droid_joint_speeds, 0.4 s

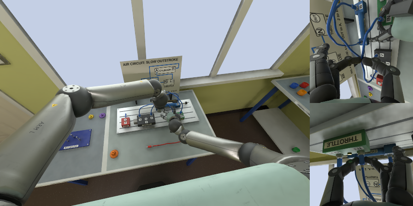R joints 20 34 -66 87 32 -53 -33, 603 -233 77, 74 -21 -64, 27 96 1, 6, tips 0 -12 143, 23 81 144, 0 12 145, -23 77 145. L joints 76 -4 -102 71 -54 -38 141, 618 -138 206, 54 -14 -83, -80 22 -56, 0, tips 0 11 129, 23 -82 143, 0 -7 131, -23 -82 143. Torso joints 924. Base. Camera 132 -16 843, 61 -11 -79, -18 -98 0

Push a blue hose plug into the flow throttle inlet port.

[0.00, -0.01, 0.00, -0.03, 0.00, 0.02, 0.01, 0.98, 0.000, -0.064, 0.034, 0.000, 0.000, 0.000, 0.000, 0.097, 0.067, 0.000, 0.000, 0.000, 0.00, 0.00, 0.00, 0.00, 0.00, 0.00, 0.00, 0.89, 0.000, 0.030, 0.004, 0.000, -0.034, -0.021, 0.000, -0.039, 0.008, 0.000, -0.032, -0.020, 0.001, 0.000, 0.000, 0.000]
